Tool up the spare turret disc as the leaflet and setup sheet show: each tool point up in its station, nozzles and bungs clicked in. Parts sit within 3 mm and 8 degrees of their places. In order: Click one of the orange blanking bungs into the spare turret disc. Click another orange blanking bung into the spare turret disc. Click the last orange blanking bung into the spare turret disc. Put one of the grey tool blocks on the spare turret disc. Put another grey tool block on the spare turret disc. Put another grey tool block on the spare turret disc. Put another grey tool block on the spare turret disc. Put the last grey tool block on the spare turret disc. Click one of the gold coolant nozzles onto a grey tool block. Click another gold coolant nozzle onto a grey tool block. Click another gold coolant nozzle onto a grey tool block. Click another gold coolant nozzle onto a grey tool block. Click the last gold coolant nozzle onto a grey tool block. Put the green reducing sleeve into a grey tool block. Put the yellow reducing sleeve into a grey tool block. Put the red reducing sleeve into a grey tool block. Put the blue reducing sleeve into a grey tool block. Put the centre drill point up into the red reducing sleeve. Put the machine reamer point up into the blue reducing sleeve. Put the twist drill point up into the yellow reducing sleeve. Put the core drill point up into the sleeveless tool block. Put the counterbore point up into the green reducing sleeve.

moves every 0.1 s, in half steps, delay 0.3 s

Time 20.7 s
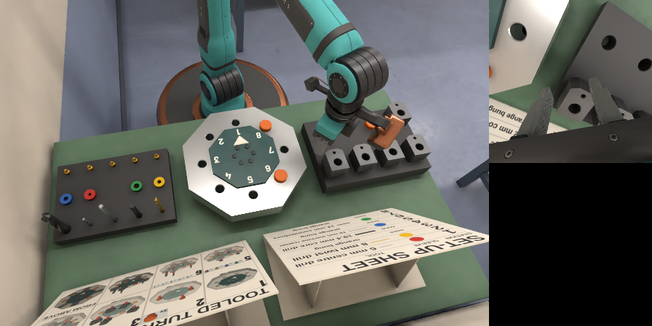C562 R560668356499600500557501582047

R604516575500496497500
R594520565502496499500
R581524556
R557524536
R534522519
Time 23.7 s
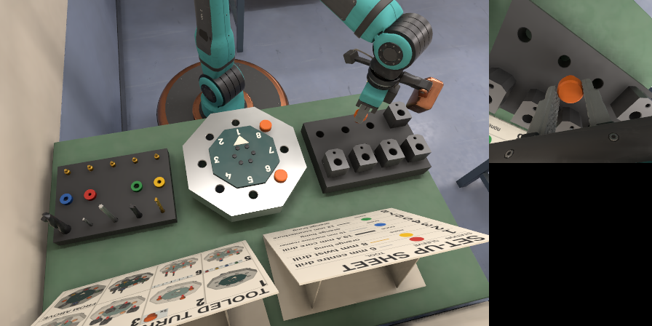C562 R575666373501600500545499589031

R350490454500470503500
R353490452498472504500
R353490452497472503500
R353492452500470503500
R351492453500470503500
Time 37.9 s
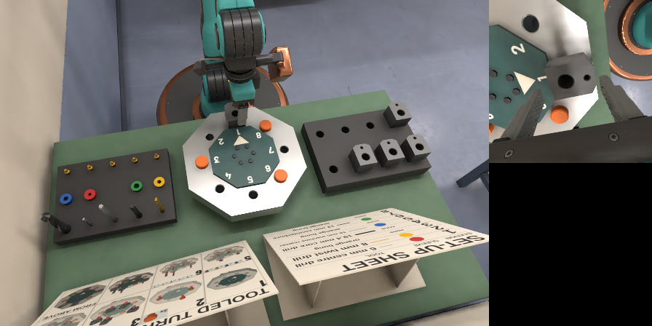C562 R506662374499600500478500598072

R640504454
R637504453
R640508454
R641512455
R644514453
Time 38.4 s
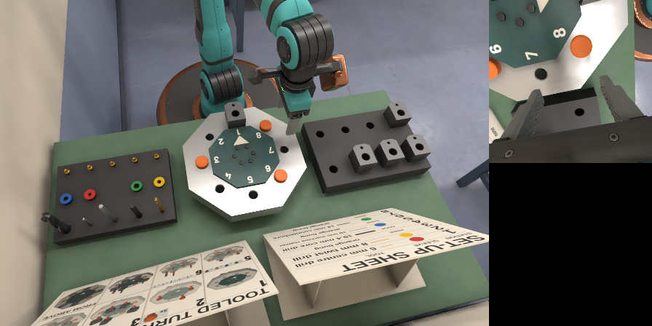C562 R538661364499600500478500598072

R643516454
R627520459
R604524470
R567524482
R538524490
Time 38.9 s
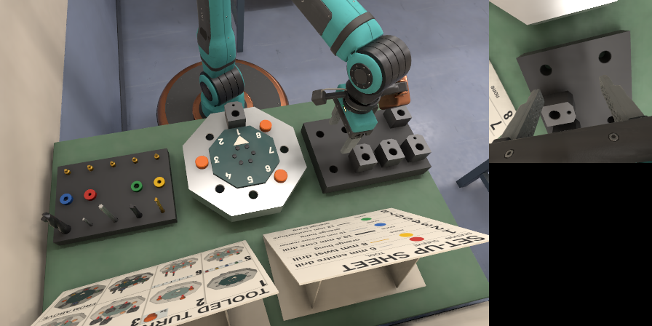C562 R570664354499600500478500598072

R515514496
hold
hold
R497498503
hold
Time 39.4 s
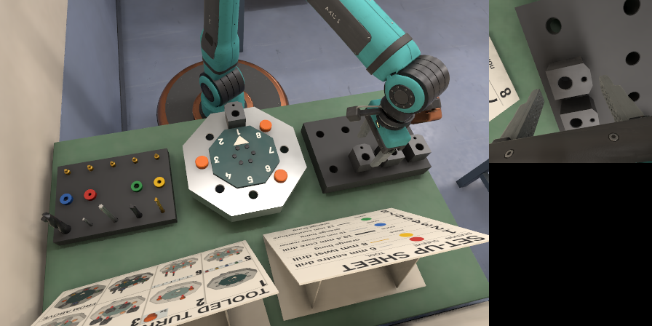C562 R583670350499600500478500598072

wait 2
R498520501
R498542504
R498548504
R497538505
R497520503
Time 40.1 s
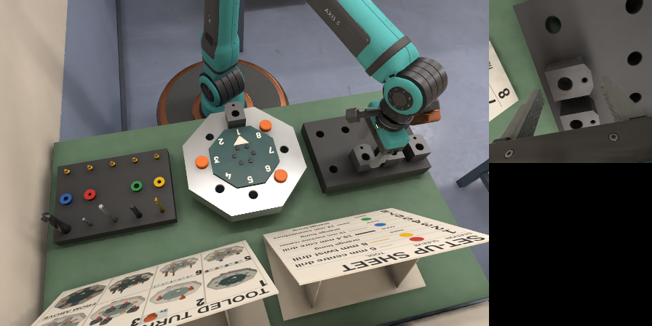C562 R583673350500600500478500598072

R497508503500500500460
R496500501500500500460
R497498503499500498460
R497498503499500498490
R498496501500500500490
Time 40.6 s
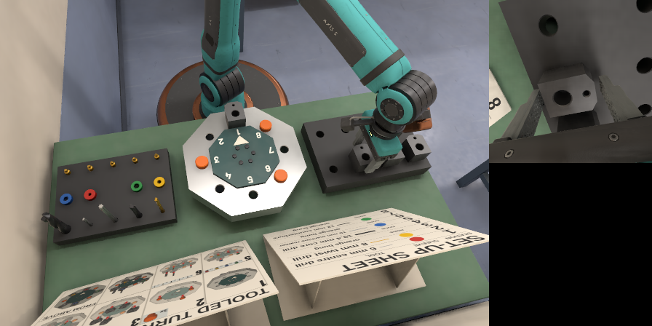C562 R583679350499600500478500598058

R497486500500500500490
R497472500
R497446500
R496426501
R490410500500504500500
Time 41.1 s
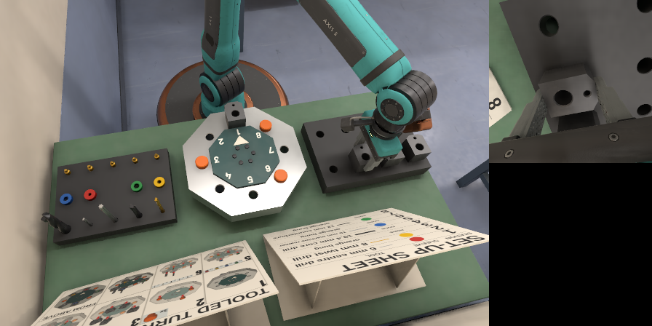C562 R582678350500600500478500598058

R481410502500510500500
R459426507500534500500
R438450509500558500500
R424464510500578500500
R419470511500584500500
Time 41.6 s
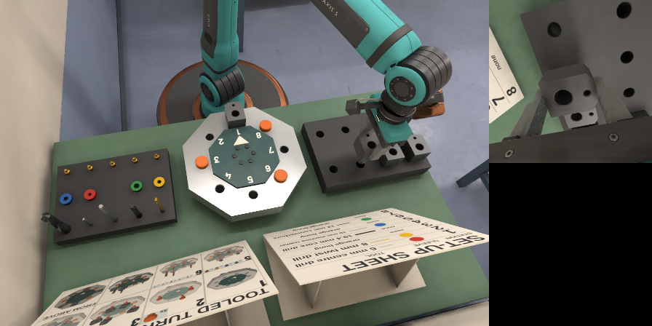C562 R579661350500600500486500599058

R419474511498586501500
R418478513498586501500
R418480513498586501500
R415482512498588501500
R414488511498588501500
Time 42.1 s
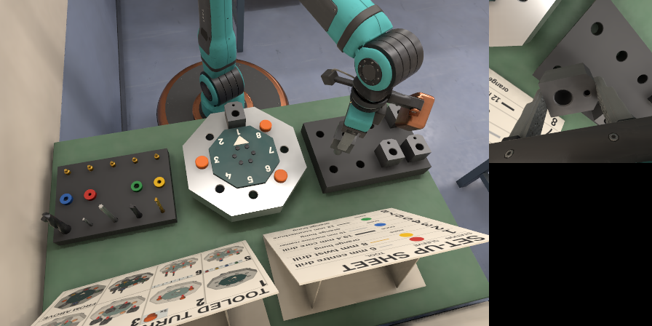C562 R561656352500600500549500587058

R415492509500586500500
R417500508500574500500
R422506509498560501500
R443512505498536501500
R464512503
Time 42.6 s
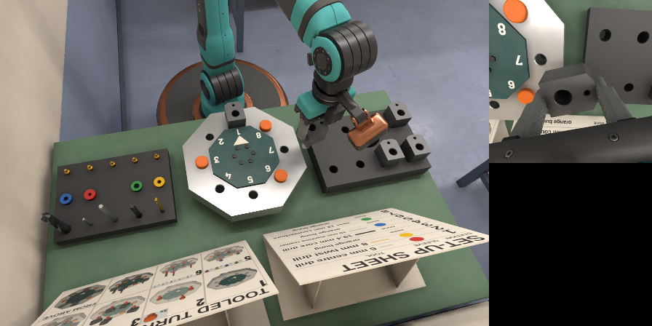C562 R542655354500600501593500537058

R486508501
hold
R498494501
hold
hold
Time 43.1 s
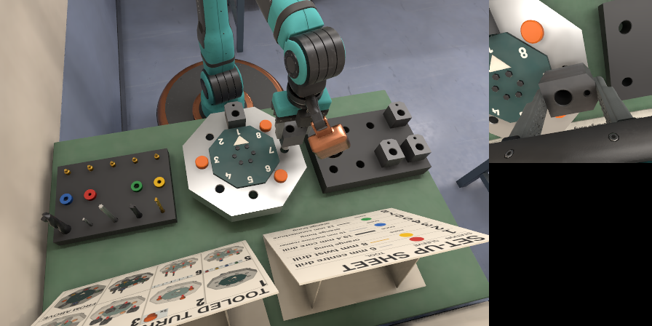C562 R534659354500600500598500522058

R497498500
R497502497
R497504497
R500502500
R500502503
R500504503
R498510501
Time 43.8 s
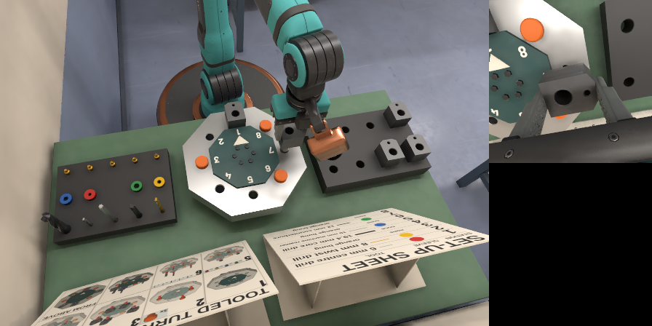C562 R534660354500600500598500522058

R498518501500502500500
R500524500
R501526502
R498524501
R498524501
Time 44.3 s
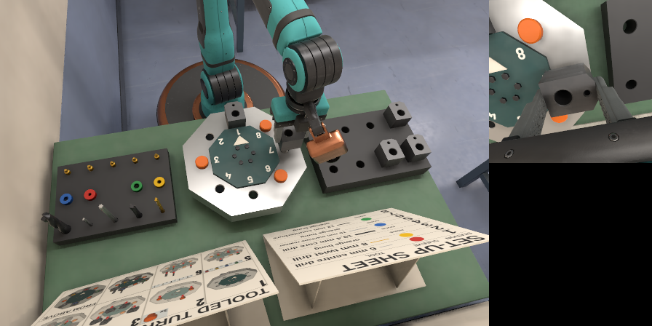C562 R534664354500600501598500522058

R497518503
R498510501
R498502501
hold
hold
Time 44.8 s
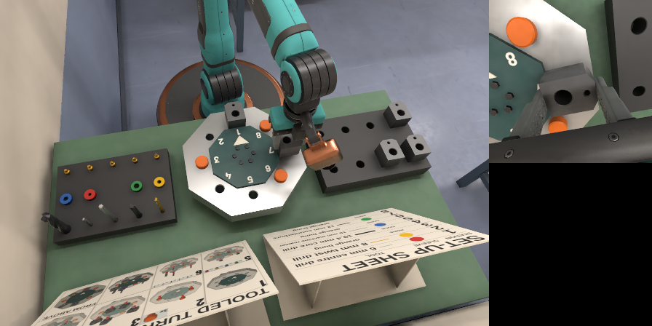C562 R534670354500600500598500521058

R498502501497500500514
hold
hold
hold
R500492503
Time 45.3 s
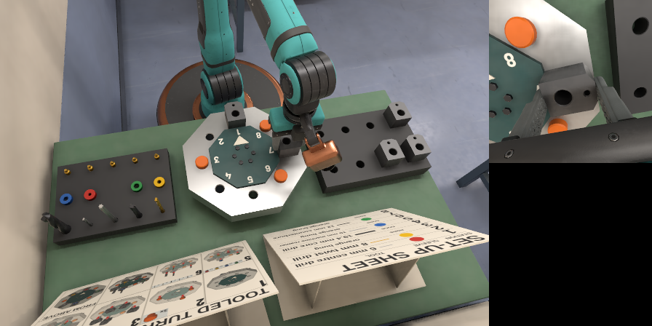C562 R534671354500600500598500521072

R500478503
R510460502500500500488
R528444500
R562446501
R605460503
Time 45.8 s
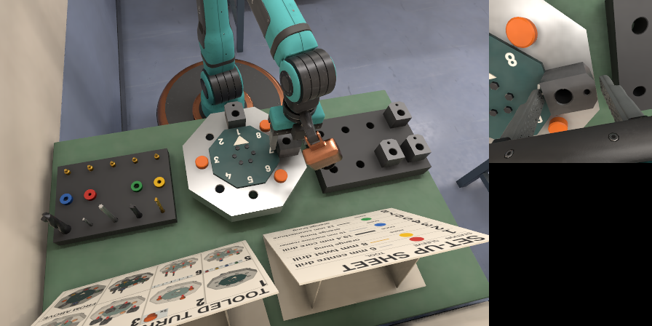C562 R534668354500600500598500521062

R632488504
R643506502
R645510501
R644510500
R642510498
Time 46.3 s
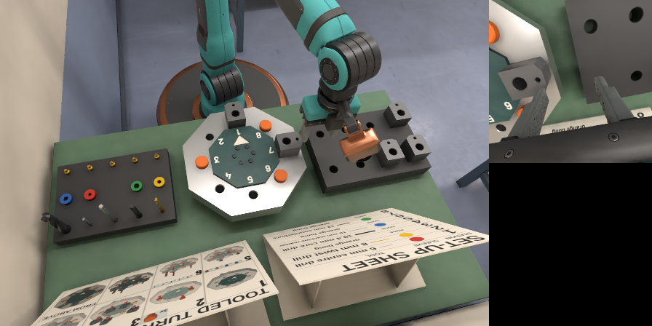C562 R557661354499600499598501521060

R642512498
R631516500
R609522502
R579526503
R548526502
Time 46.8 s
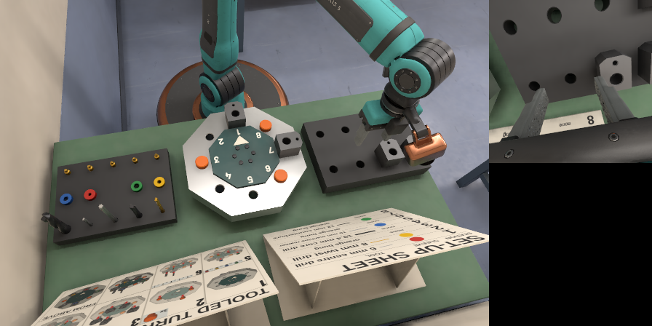C562 R589664354499600499598501521060

R524520501
hold
hold
hold
hold
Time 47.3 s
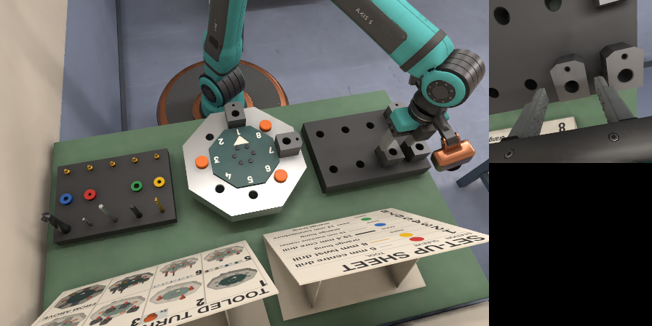C562 R601670354500600500598500521060

hold
R497520503
R495538504
R495546504
R494534502
R497520503
R498508501500500500460
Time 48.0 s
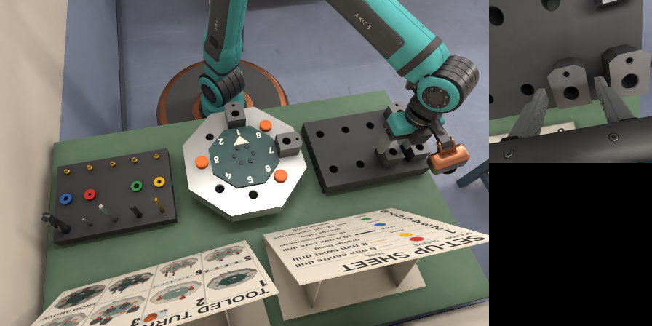C562 R600676354500600500598500521060

R500500503500500500460
R498498501500500500460
R497498503500500500490
R497494503500500500490
R497484503500500500490
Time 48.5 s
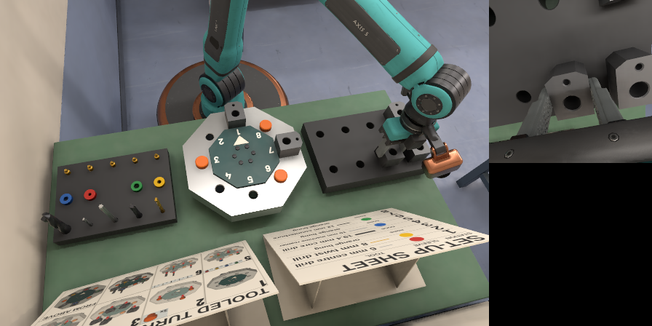C562 R600679354500600500598500521046

R497468503
R496442501
R493420501
R484406500500498500500
R471402495498492501500
R436414485498472501500
R405428474500450500500
